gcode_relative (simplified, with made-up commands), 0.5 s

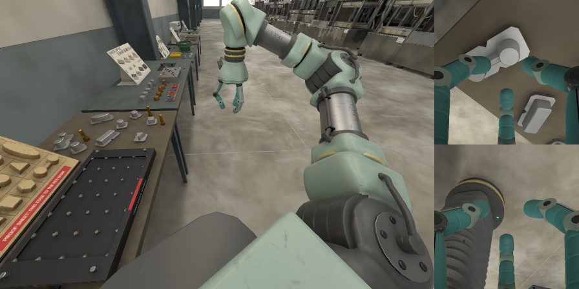R 470 -352 231, 0 0 -100, -60 -80 0, 43, tips 0 -30 147, 26 15 147, -26 15 147. L 311 779 63, 0 0 -100, 79 -62 1, 40, tips 0 28 147, 24 -14 146, -24 -14 147. Base. Camera 94 -44 492, 61 -40 -69, -55 -84 0

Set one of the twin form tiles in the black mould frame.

T1 G91 G1 X0.0 Y0.0 Z0.0 A0.0 B0.0 C0.0 S43.4
T2 G91 G1 X1.1 Y-2.9 Z-42.9 A0.0 B0.0 C0.0 S39.8
